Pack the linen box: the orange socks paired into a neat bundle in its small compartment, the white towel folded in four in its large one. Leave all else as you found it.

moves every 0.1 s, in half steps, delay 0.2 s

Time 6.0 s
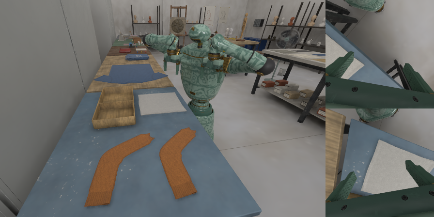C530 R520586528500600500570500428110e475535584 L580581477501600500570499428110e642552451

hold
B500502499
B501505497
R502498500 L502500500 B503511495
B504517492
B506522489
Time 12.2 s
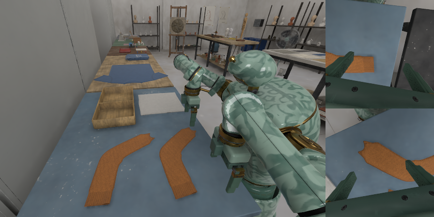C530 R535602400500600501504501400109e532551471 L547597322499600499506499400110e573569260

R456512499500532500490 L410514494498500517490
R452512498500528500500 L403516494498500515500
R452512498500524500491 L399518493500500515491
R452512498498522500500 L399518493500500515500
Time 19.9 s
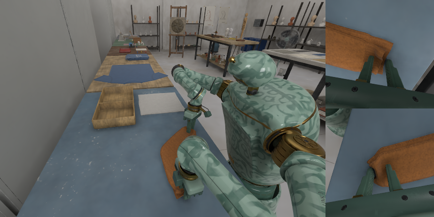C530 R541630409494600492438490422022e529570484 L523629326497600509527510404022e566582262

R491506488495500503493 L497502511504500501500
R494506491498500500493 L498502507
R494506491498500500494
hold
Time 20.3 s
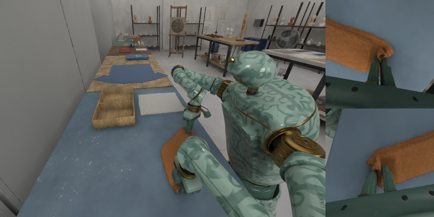C530 R539629407490599487438484423012e529571484 L522629330495599516527517405005e566583262

hold
hold
hold
R494484500501494504500 L499478502499498502500
R485458500504486507500 L498454507500496506500
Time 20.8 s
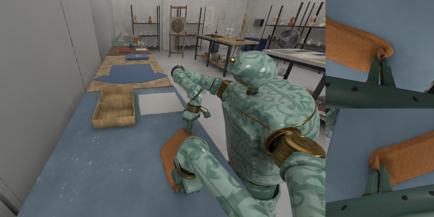C530 R539630406490599486438483423005e529571484 L522629330495598517527518405005e566584262

R471432501504482509500 L493432514499496511500
R459416500502480510500 L490418519499494511500
R451414500502480510500 L486416524498494509500
R444416498502482510500 L484418527500494508500
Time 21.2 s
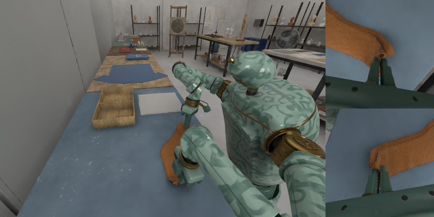C530 R534619406486598487447481417005e531565484 L520618332489598516529518406005e565580263

R440416499502482510500 L485418529501494510500
R438416499502482510500 L485420529499494511500
R436418500503480512500 L483422531499494511500
R438426499503478512500 L483428529499494511500
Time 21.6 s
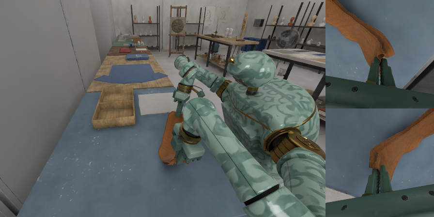C530 R520600406481597486461480410005e535555485 L517600338481597515532520407005e559571268

R446438497502476514500 L486440524497494513500
R461454500500476516500 L490456519498492515500
R479474499501484512500 L497476511
R494492500 L499492502
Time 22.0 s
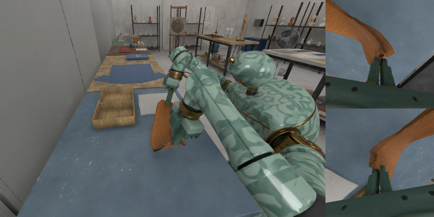C530 R508586406475595484479479405005e538548483 L513586343472595511534521408005e555561275

L500498498
hold
R502498501
hold
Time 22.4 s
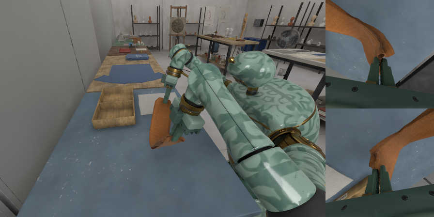C530 R506584406472595484484479404005e539547483 L513584344470595511535522409005e555559276

hold
R502498500
hold
hold
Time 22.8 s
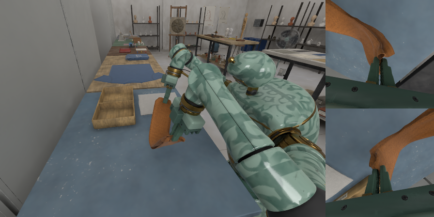C530 R506583406472595484484478404005e539547483 L513584344470595511535522409005e555559276

hold
hold
hold
hold
hold
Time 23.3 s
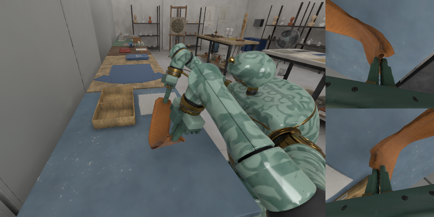C530 R506583406472595484484478404005e539547483 L513584344470595511535522409005e555559276

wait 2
B500496501
B501488503
L503498503 B502477505
B503467506
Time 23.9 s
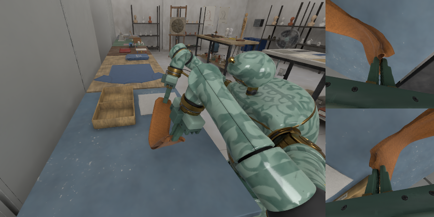C530 R506583406472595484484479404005e539547483 L513584345470595511535522409005e555559277

B504457509
B504449511
B504444512
B505439513
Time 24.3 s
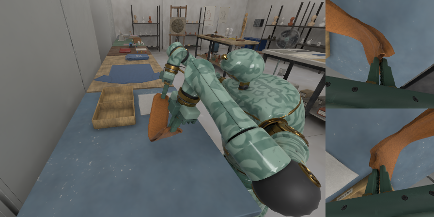C530 R503583419472595483486479403005e535547495 L512584358470595510538522410005e555559289

B506435513
B506433514
B506434513
B506436513
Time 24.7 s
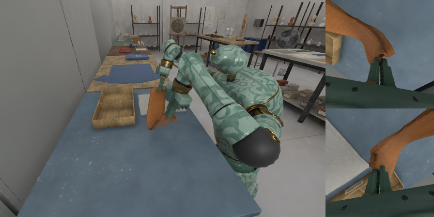C530 R498583441473595482490479403005e527547517 L509584380469595509541522411005e555559312

B505441513
B504445512
B504453509
B503462507
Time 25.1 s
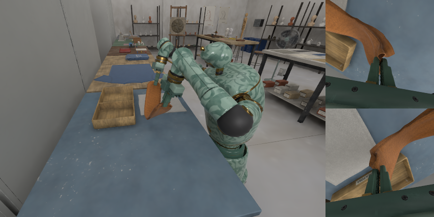C530 R492583462474595481494478403004e518547540 L505584402469595508545522413005e554559336

B502470506
R504498499500500500500 B502481504
B501492502
hold
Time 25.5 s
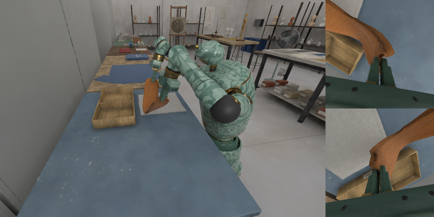C530 R488583475474595480496478402004e512547554 L503583415469595507546522414005e553559351

hold
hold
hold
hold
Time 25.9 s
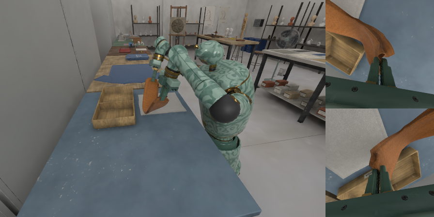C530 R488583475474595480496478402004e511547556 L503583415469595507547522414005e553559353

hold
hold
hold
hold
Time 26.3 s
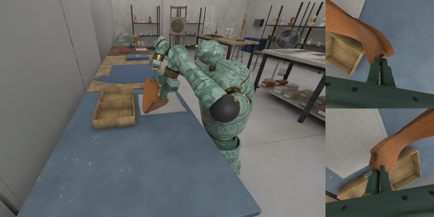C530 R488583475474595480496478402004e511547556 L503584415469595507547522414005e553559353

hold
hold
hold
hold
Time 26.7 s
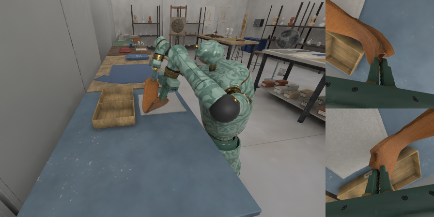C530 R488583475474595480496478402004e511547556 L503584415469595507547522414005e553559353

hold
hold
hold
hold
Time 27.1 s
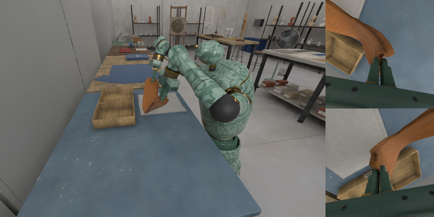C530 R488583475474595480496478402004e511547556 L503584415469595507547522414005e553559353

hold
hold
hold
hold
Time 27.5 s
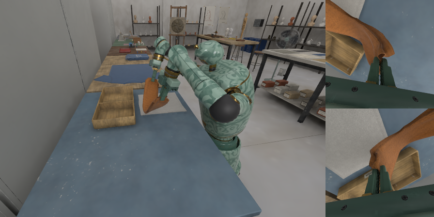C530 R488583475474595480496478402004e511547556 L503584415469595507547522414005e553559353

hold
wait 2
R483488498500500502500 L482488501499500502500
R460476496501500504500 L457474503
R442468492500500506500 L436462502497500505500
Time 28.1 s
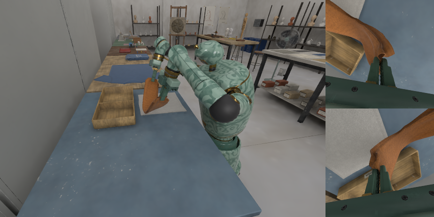C530 R488583475474595480496478402004e511547556 L502583415468595507546522414005e553559353

R430462491500500508500 L424458503496500507500
R421458489500500508500 L418456502494498510500
R415460489501500510500 L414460501494498510500
R410470488501500510500 L410468502496500509500
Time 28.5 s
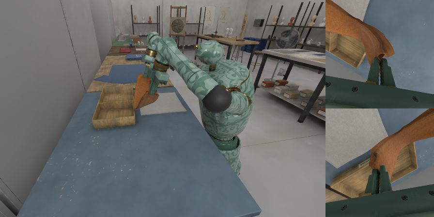C530 R474576474470594481497479402004e511544552 L487575416466594505546521413005e548554359

R408480488499498511500 L406478503495500512500
R406490489499500513500 L404488504495498512500
R408496488499500513500 L404498504494498510500
R410510486501500510500 L405512501494500510500
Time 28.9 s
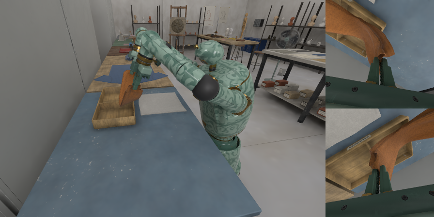C530 R454570471465592481499479402004e509543542 L467569416460592501545521413005e541549371

R414528487500500508500 L412530502496500509500
R435554488 L435554502
R462574489 L460574504500500502500
R489586490500498498500 L485586508502502500500e483556482
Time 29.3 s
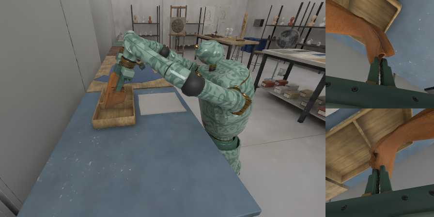C530 R435574469460590481500479402004e506547529 L448573417455589498544520412005e532551384

R513590493499498496500 L509590512503502497500e490558468
R532582498499498496500 L529584517503502495500
R548572502499498494500 L543572522504502493500
R547554505500498494500 L542554518
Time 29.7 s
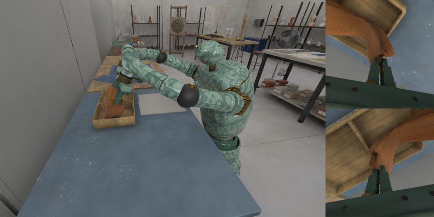C530 R434594467461590481501479402004e501556531 L446593419456590500543521412005e528562382

R536538503501500496500 L533540514503502495500
R519520501499500496500 L518520508
hold
hold
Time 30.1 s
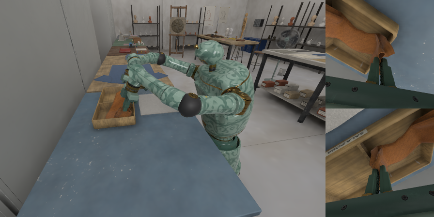C530 R442605468465591480501479402004e500561539 L453604423460591503542521412005e529569375

R502498500
hold
hold
L500498502
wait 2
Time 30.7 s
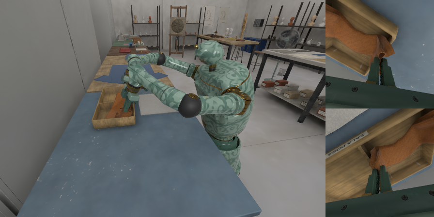C530 R442605468466592479501478402004e500562540 L454604423460592503542521412005e529569375

hold
R499504482500494500500 L503498497502500501500
R498510459500488500500 L505500495505500503500
R495518441500484500500 L504504493505500505500
R494524436500482500500 L503504495505500505500
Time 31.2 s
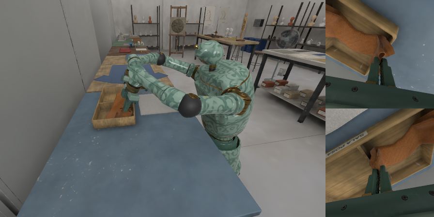C530 R442605466466592479503478402004e500562538 L454604423460591503542522412005e530569375

R492534436500482502500 L503502497507500502500
R493546440500484502500 L505500497505502503500
R494552446498486500500 L505500495505502503500
R496552453498488500500 L505502495505500503500
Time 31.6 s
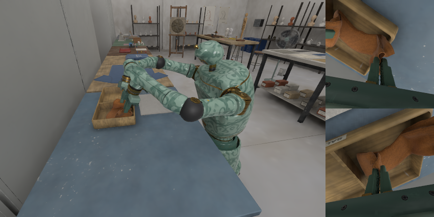C530 R440611453469592475515479403004e498566526 L454605422457590507541527413005e531572371

R495544464499490502500 L503502495505500503500
R497532474500492502500 L503500495505500503500
R500516484
R502504491500500500511
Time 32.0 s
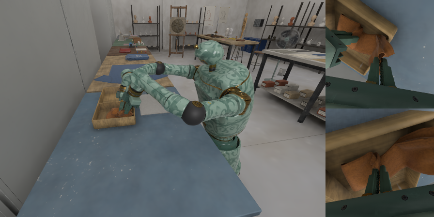C530 R439622443471592472524479405004e498574516 L455606420455589511540531414005e533574368

R504498491498500500500
R505496486498500500514
R506496482
R506492484
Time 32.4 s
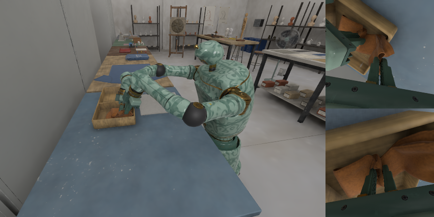C530 R439624440472592472526479406016e498575513 L455605420455588512540532414005e533574367

R507470496
R513446509
R530430527502510500500
R546430542505522495500 L501498504
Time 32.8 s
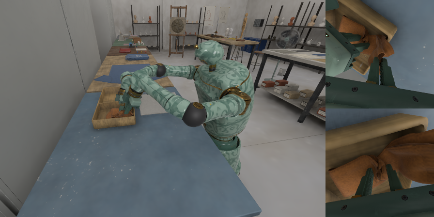C530 R440621437472592471526479406030e499574510 L455606420455588512540532414005e533575367

R562452558506536492500 L492498517498504499500
R576478571508546490503e501466570 L483496531495508497500
R582494578507552486500e505470569 L474496550493512498500
R586496577506556484500e509470560 L468496560491516496500
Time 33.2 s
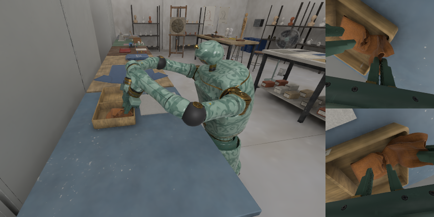C530 R449608445470593478510480402030e500563521 L454606421456589512539531413005e532574369

R586496577506556484500e510476555 L464504563491518496500
R586498577506554484500 L463514565493518498500
R584502578504554484500 L466526562494518500500
R584504578502554485503 L469540555496518501500
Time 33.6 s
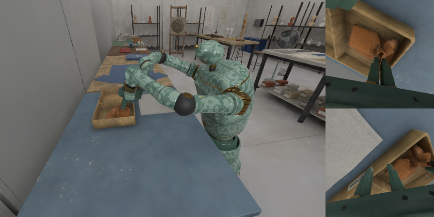C530 R467607462473596493469484406033e501557535 L447606433460591511529524408005e525571384

R583512576500554484500 L471548549499516502500
R583520574498554484500 L476550543500514502500
R581526574498552484500 L482544536500512500500
R581528574497552486500 L486532526500508500500
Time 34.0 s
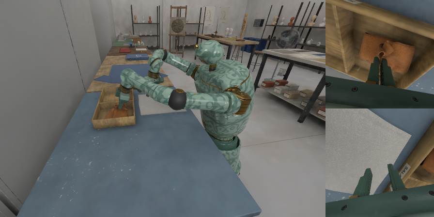C530 R485609478483598502433490426036e504556548 L440614446462592513517521404005e520575398

R579530575497550486500 L492516517500504502500
R578530571495548487503 L499504511500502502510
R570526563495544489500 L499498511
R559522553496538491500 L498496515500500500519
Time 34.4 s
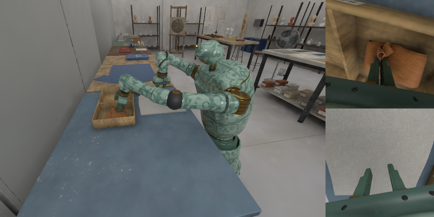C530 R502615494493600503410495457036e507562564 L437621452463592516512521403005e519579406

R535512532496522493500 L498496517
R513504511499508496500 L500496515
L500496508
hold
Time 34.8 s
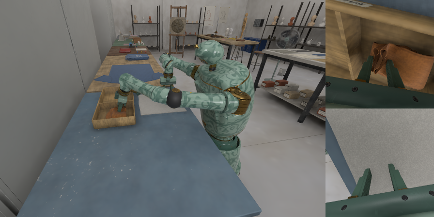C530 R514619504499600499402499482039e512569576 L436620455463592516511521403030e518579409

hold
hold
R502500500
L502494500
L508472498
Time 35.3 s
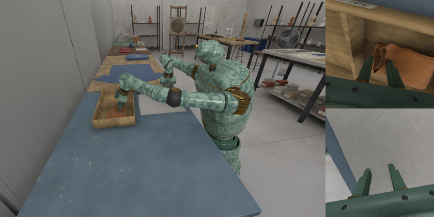C530 R514619504500600500402500483039e512569576 L436620456463592516511521403030e518578411

L519448495500498500500
L547440490499482496500e506468459
L575450485498466490503
L595470484497454488500
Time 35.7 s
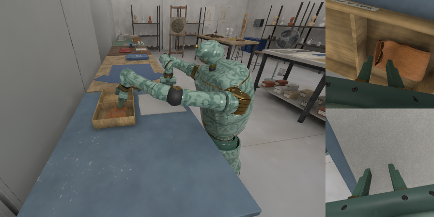C530 R514619504500600500402500483039e512569576 L439613455463592515514521403030e519575408

L606486485498446486500
L610494484500442484500
L610496484501440481500
L611498484501440481500e511490470
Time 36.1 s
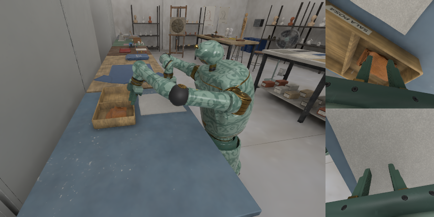C530 R514619504500600500402500483039e512569576 L460608451468595501548518414033e522568396

L613498483504442483500
L610506484506444484503
L610514484506442484500
L608522485508442483500
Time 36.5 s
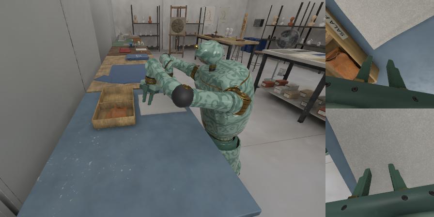C530 R514619504500600500402500483039e512569576 L483607448480598493582512444033e525566388

L606528485509444485500
L606530485509446487500e507558461
L604530486511448487500
L595528486512452489503
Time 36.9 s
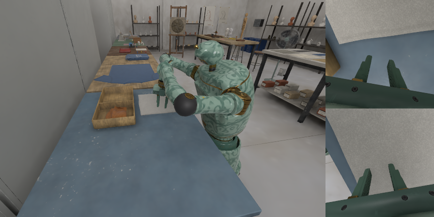C530 R514619504500600500402500483039e512569576 L506613444492599493598506483036e527571380

L579522488508458492500
L546512494505474495500
L518504499
hold
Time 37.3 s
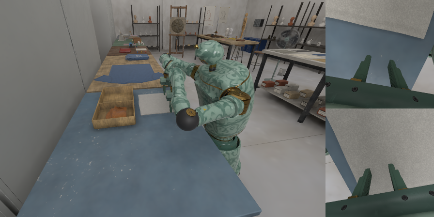C530 R514619504500600500402500483039e512569576 L525618441499600499599501516039e529584373

hold
hold
hold
B498497500
B491490500
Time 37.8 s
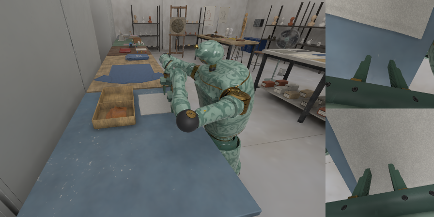C530 R514619504500600500402500483039e512569576 L526618441500600500598500518039e529585372

B483480500
B476472501
B472468501
B470467501
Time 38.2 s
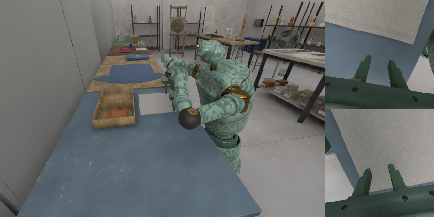C530 R518619511500600500402500483039e515569581 L530618448500600500598500518039e532585377

B472469501
B478475501
B486484501
hold
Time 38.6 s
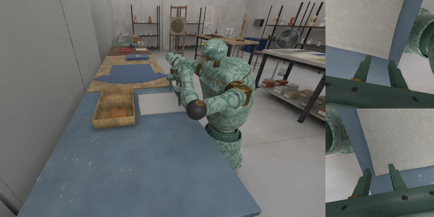C530 R528619527500600500402500482039e524569597 L539618464500600500598500518039e542585393

L499500496
hold
hold
R500524502500498500500 L506526499500498500500
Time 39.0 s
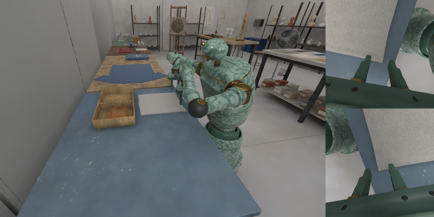C530 R529619529500600500402500482039e527569602 L541618466500600500598500518039e545585398

R499550502500496500500 L511554495500496500500
R499554502500496500500 L509556496
R499542502500498500491 L505544497500498502491
R494524500 L495524497
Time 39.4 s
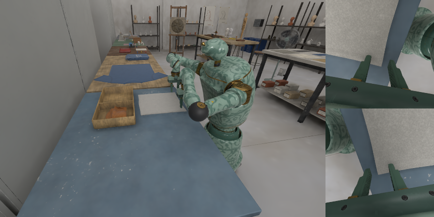C530 R529626530500600500402500480039e526572602 L542626466500600500598500520039e545589396

R487508497500500500490 L488508495500500498484
R480510495500500500490 L483510496
R481510497500500500491 L484510496500500498492
R485510498500500500491 L484510496500500500492
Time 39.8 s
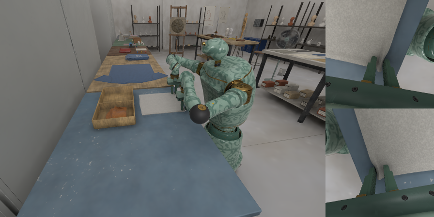C530 R528630530500600500402500480018e526575602 L541629465499600500598501520016e546592395

R489510499500500498495 L489510497
R491510498500500498495
hold
R496510501 L496510499
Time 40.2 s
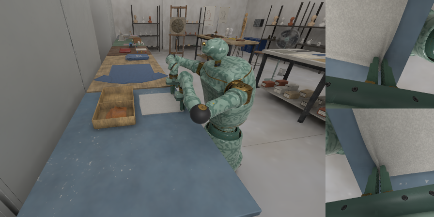C530 R525630529500600499402500479005e526575601 L539629465499600500598501520008e547592395

hold
R494508501 L494508500
R481494499 L481494497
R466478494 L465478492
R452456492 L454458491
R446440489 L446440489
